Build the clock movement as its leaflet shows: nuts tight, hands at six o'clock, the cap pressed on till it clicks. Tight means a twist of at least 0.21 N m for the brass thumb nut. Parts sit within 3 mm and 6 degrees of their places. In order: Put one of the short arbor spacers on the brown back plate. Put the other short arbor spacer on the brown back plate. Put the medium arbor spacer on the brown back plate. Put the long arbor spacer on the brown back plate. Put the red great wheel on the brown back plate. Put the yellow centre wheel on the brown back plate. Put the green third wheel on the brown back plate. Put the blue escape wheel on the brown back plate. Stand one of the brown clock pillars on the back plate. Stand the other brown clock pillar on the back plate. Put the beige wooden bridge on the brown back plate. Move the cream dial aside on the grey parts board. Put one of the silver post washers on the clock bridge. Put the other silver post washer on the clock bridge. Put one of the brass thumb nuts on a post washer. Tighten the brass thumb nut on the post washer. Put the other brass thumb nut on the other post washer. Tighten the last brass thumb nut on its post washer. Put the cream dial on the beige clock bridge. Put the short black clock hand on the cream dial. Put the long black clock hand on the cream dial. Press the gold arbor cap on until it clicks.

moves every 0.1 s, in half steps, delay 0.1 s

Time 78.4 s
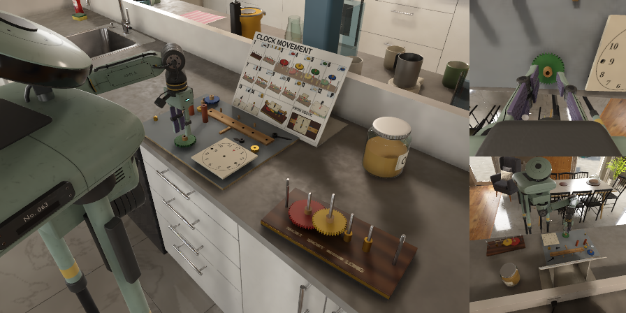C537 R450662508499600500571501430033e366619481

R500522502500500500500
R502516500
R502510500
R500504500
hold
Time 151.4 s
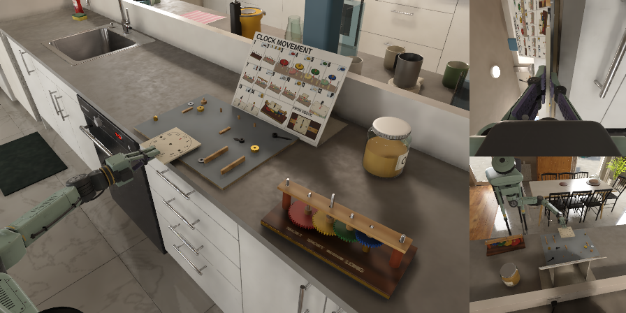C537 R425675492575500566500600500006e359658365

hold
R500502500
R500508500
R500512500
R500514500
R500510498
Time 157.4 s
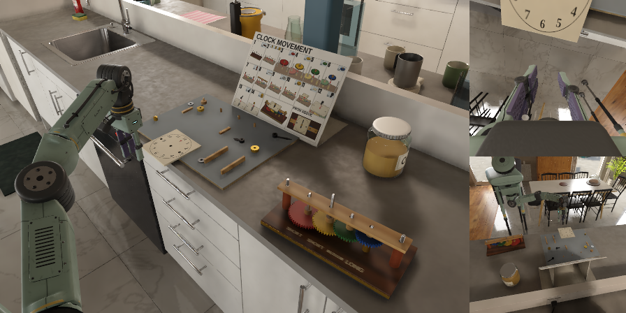C537 R416660475500600500580500441038e399620389

hold
hold
B501501500
B505503499
B512508497
B520514495
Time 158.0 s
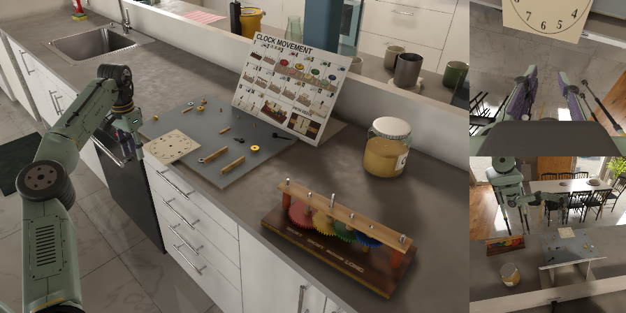C537 R416660476500600500580500441038e399620390

B527519493
B534524492
B541528490
B545532489
B550535488
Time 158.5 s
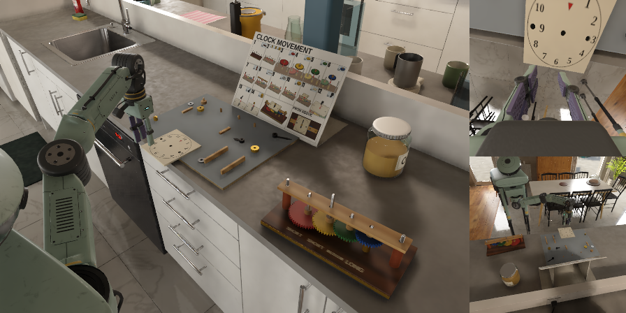C537 R422660497500600500579500438038e401620409

B553537487
B557539486
B558540486
B558540486
B559540485
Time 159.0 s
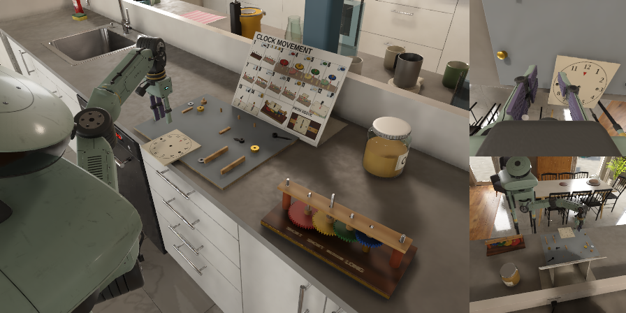C537 R432660531500600500576500434038e407620443

B557539486
B553536487
B551535487
B546532489
B540529490
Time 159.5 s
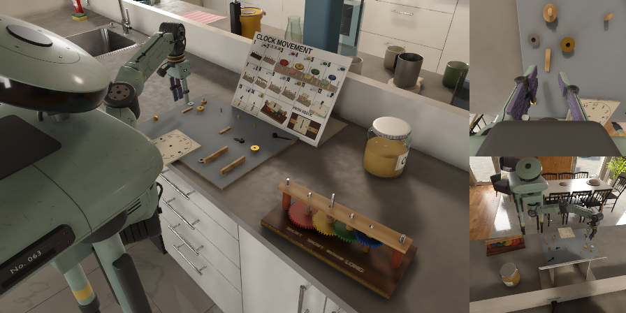C537 R444660565500600500572500431038e415620478

B534524492
B528519493
B520514495
B512509497
hold
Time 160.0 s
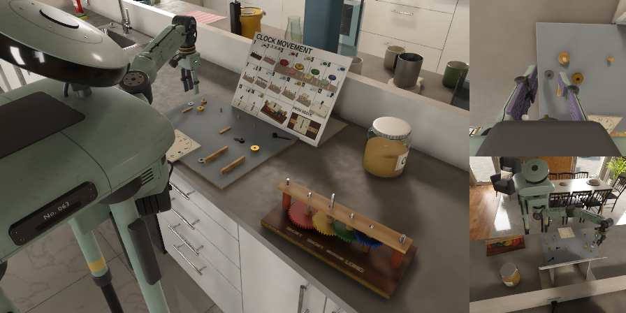C537 R451661582500600500570500429038e420620499

hold
hold
hold
hold
hold
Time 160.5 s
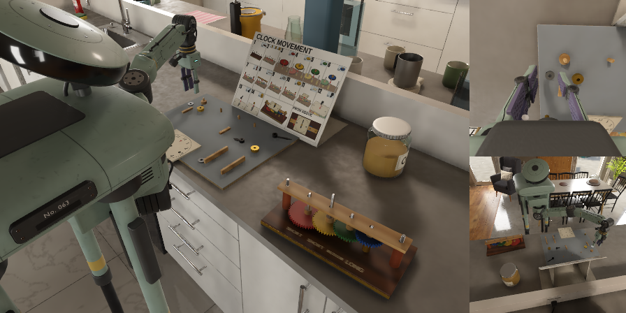C537 R451660583500600500570500429038e420620500

hold
R494508488
R486518478
R484526476
R488530478500498500500
R496528488
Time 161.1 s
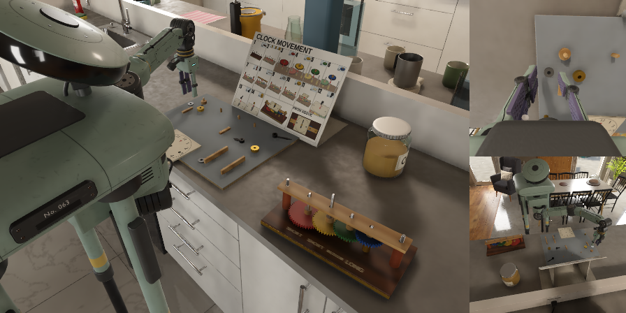C537 R448663579500600500570501429038e412621498

R498520496
R498512500
hold
hold
hold
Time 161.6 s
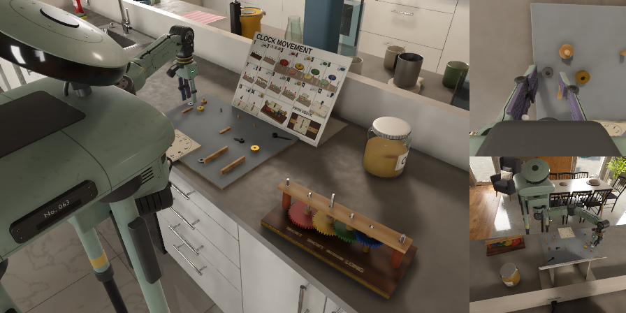C537 R448668578500600500571501429038e408623498

hold
R500506500500498500500
R498512502500494500500
R498518502500494500500
R500518500
R500516498500498500500
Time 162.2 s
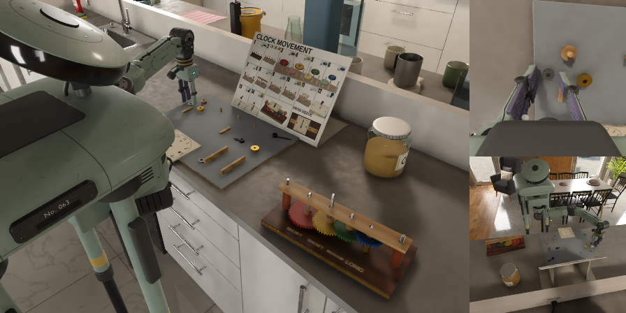C537 R447671578500600500573500432038e408624498

R500510498
hold
R500502500
R498500500500500500474
hold
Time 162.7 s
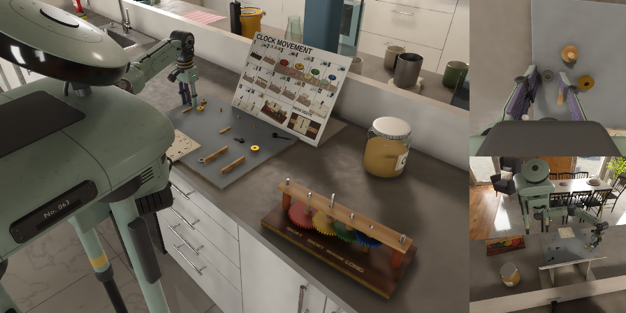C537 R447673577500600500574500432038e407625498

hold
hold
hold
hold
hold
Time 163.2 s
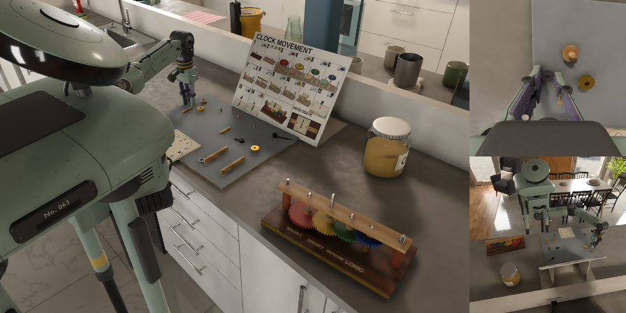C537 R447673577500600500574500432022e407625498

hold
hold
hold
R502482500e508484498
R504460494
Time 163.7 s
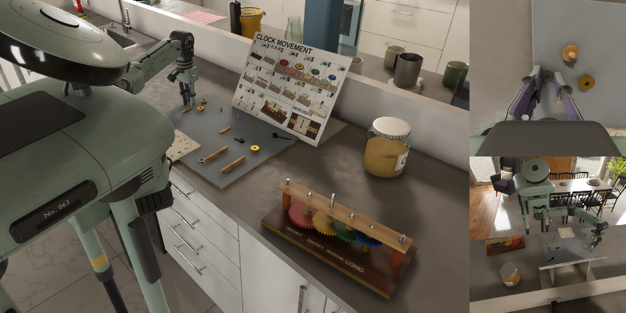C537 R447672577500600500574500432021e407625498

R518444464
R535442432
R547446404e458458466
R553456390e460458464
R559468383e466464466
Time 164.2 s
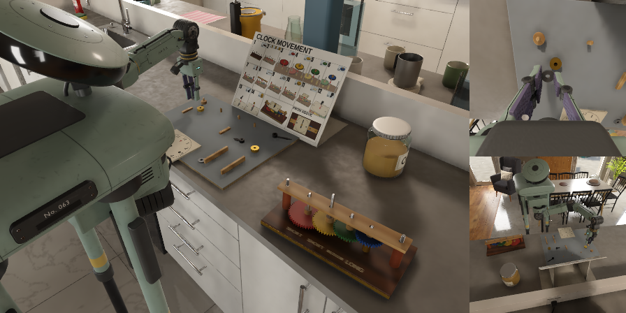C537 R455659562499600502574502432021e402617493

R563474381e478468472
R563478377e480484480
R559482377496498498500e484502492
R561480375e494496494
R561478381e508496502
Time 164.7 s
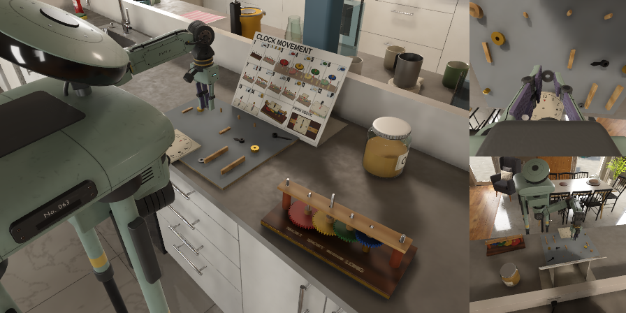C537 R471652530500600501574501433021e395610486

R561478381e518502512
R561480379e524492510
R559480379e530474502
R561480373e544486514
R563482373498498500500e556490523
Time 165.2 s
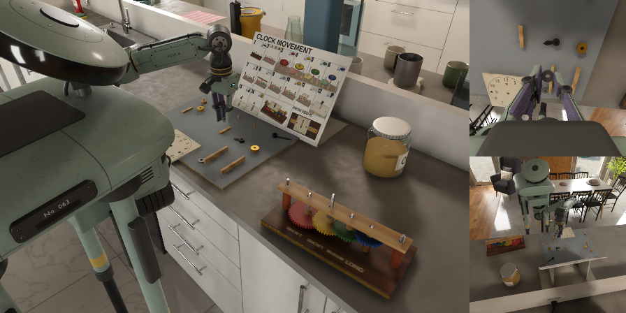C537 R487646498500600501574501433021e399607486

R565484377e574496531
R567482375e588496531
R565480379e600500531
R565482383e614500525
R571484379e628496517
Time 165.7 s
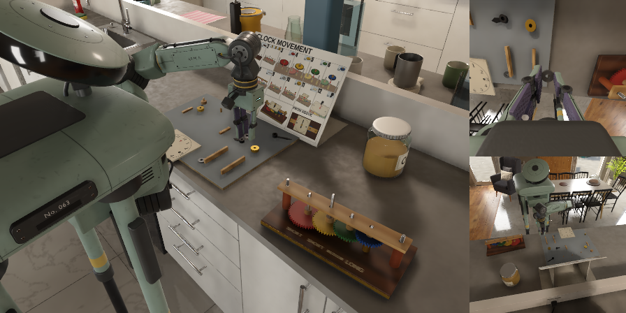C537 R504641465499600501575501434021e419605493

R569488379e634496505
R565488381e634496493
R559492387e630500483
R553496398e618504477
R541506420e598518483
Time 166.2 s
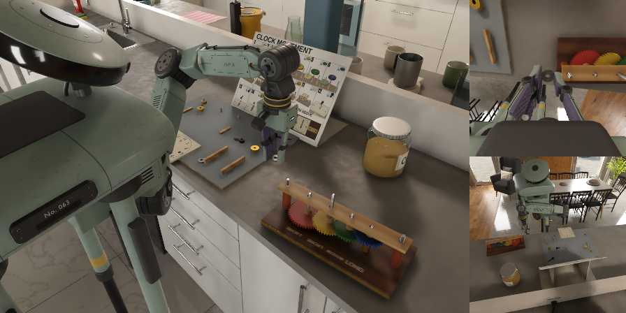C537 R521639434499600501575501433021e454603493

R531514440e574520487
R518520466e542516492
R506520488
R500518502
R500514504
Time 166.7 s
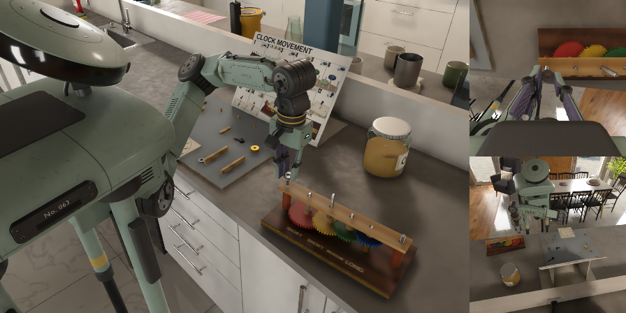C537 R527643424500600500575500434021e471606490

R500508504
R500504502
hold
R502500502
R502500502500498500500
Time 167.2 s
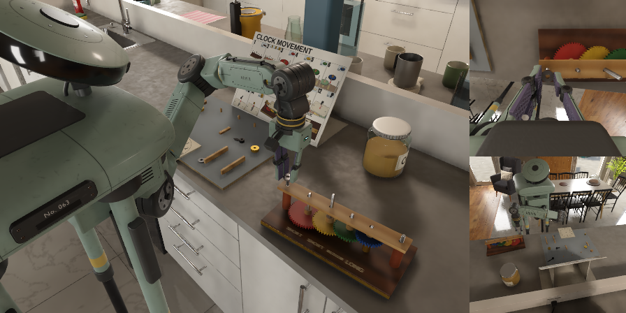C537 R527644424500600500575500433021e470608490

hold
hold
R500502502
R500504502
R502506502
R500508502
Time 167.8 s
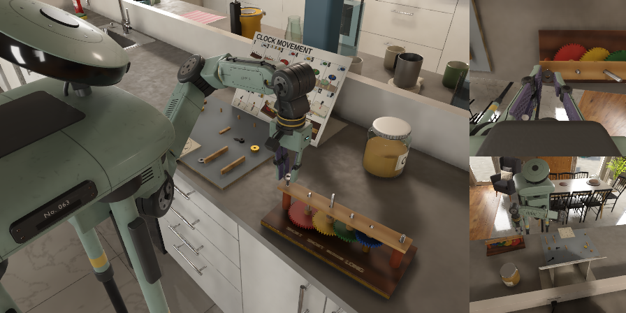C537 R527645425500600500575500434021e470608491

R500510502
R498512504
hold
hold
hold
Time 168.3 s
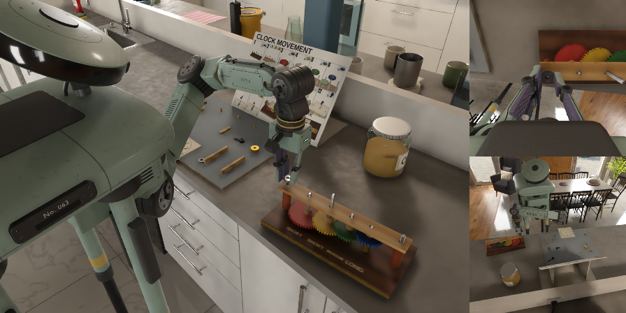C537 R527646425500600500575500434021e470609491

hold
R500510502
R500518500
R500518502
R500512502500500500514
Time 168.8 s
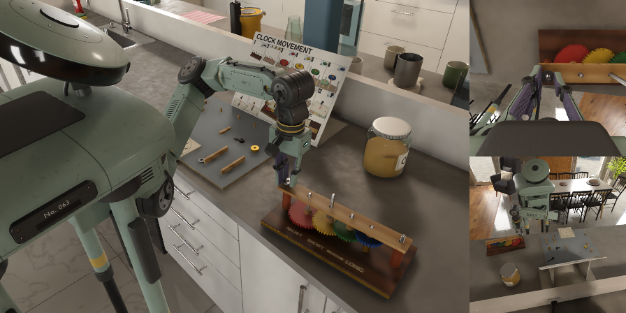C537 R527649425500600500575501434021e470610492

R500506502500500500513
hold
hold
hold
R500500500
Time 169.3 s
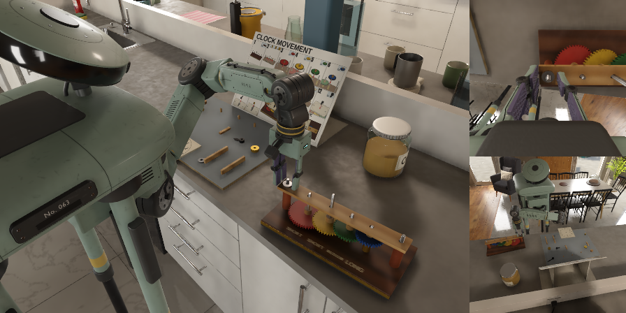C537 R527650425500600500575500434034e470610492

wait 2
R500482500500498500504
R496462504500492500500
R476450522500474500500
R450454546500458500500
R429470567500448500500e390486523
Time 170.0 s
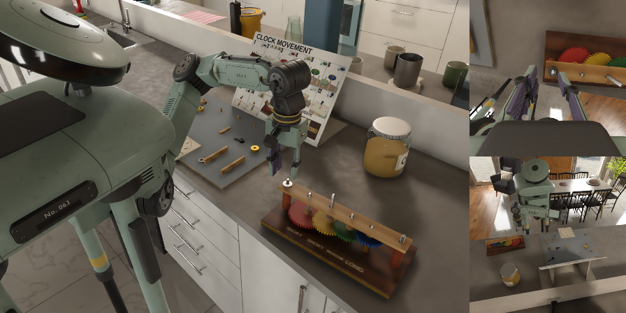C537 R523642428500600500583500444038e467607492

R415490581500442500500
R409506587500438502500
R409516587500438502500
R411522585500440502500
R407526585500438502500
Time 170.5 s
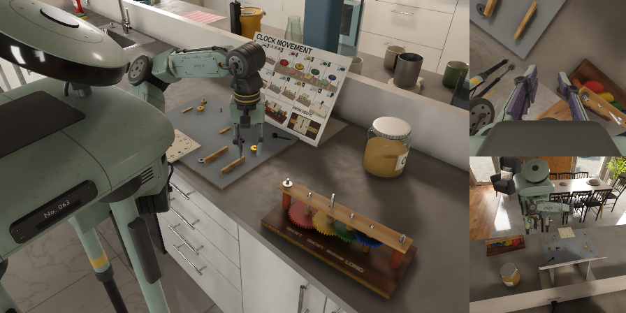C537 R501642450500600500600500495038e433609497

R407530585500438502500
R409538585500438502500e354524457
R409544583500438502500e355512435
R411546579502440502500e371514429
R423550569502446500500e397506425
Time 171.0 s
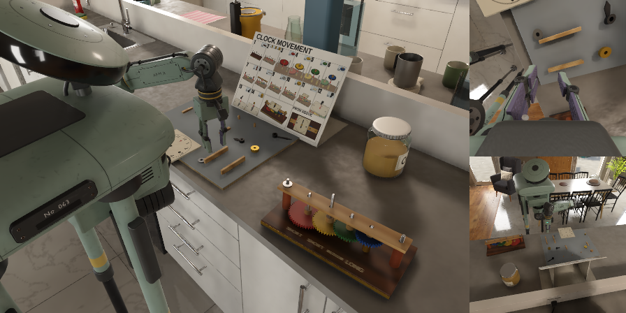C537 R477651472500600499587500550038e395617489

R437554557502452500500e421504433
R458556540500460502500e448506456
R478554522500472502500e474512480
R494542510502486500500e488512494
R500526502502494500500e496508500
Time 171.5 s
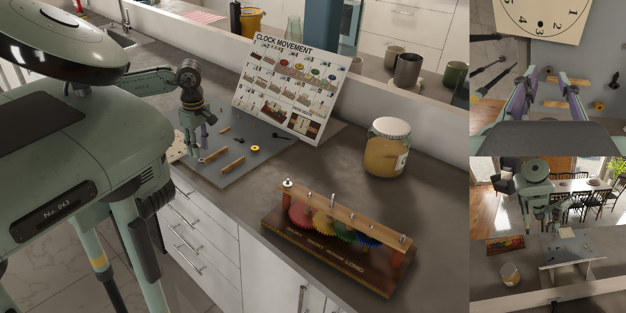C537 R464665483500600499563501577038e376620475

R502512498
R500506498
R500502500
hold
R502500500
hold
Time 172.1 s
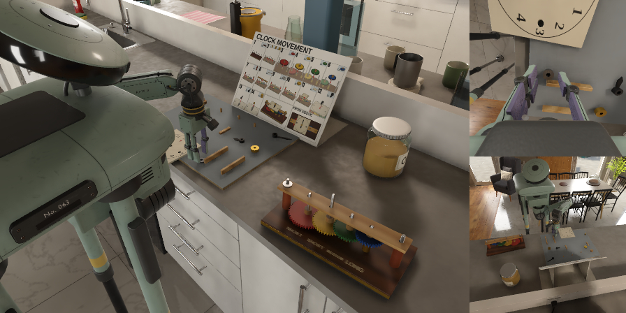C537 R465668483500600500562500578038e376621475

hold
hold
R502504498500498500500
R504506498500494500500
R506508498500490500500
R506510498500490500500
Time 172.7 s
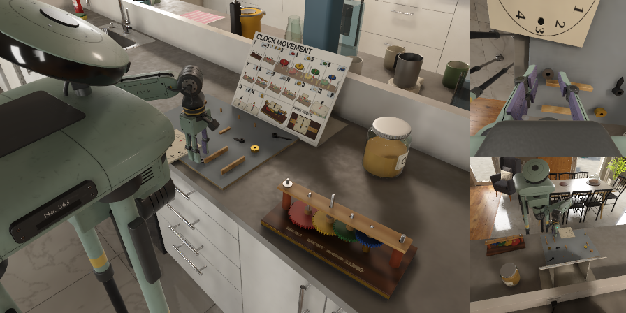C537 R465669483500600500561500579038e376621475

R504514498500492500500
R502514498
R500512498
R498510498
hold
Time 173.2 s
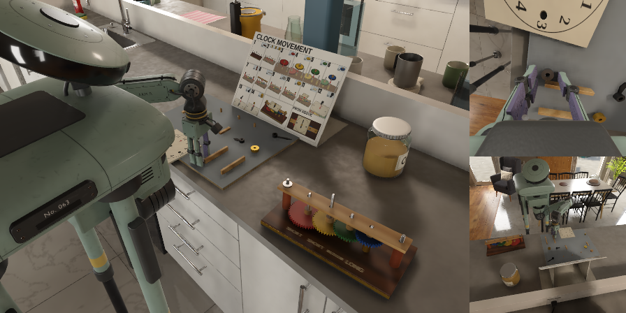C537 R466672482500600500556500583038e377621476

hold
R500500500500500500490
R500500500500500500474
hold
hold
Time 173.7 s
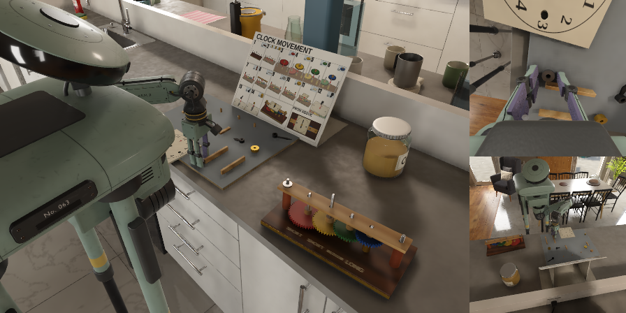C537 R466673482500600500556500583031e376621476

hold
hold
hold
hold
hold
